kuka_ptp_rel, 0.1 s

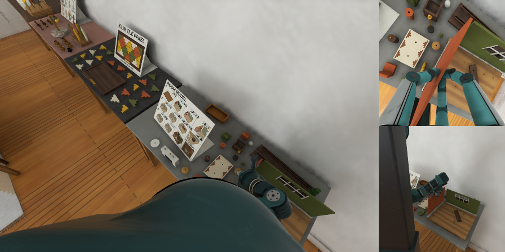R joints 55 -4 118 51 -107 76, 350 -183 193, 36 -13 -92, -49 -87 -7, 2, tips 0 -14 153, 6 3 151, -6 4 150. Torso joints 838. Base. Camera 98 17 921, 54 13 -83, 24 -97 0

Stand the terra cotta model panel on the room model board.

PTP_REL {A1 -0.09, A2 0.06, A3 -0.35, A4 -0.12, A5 0.15, A6 -0.10}
GRIP(0.0)
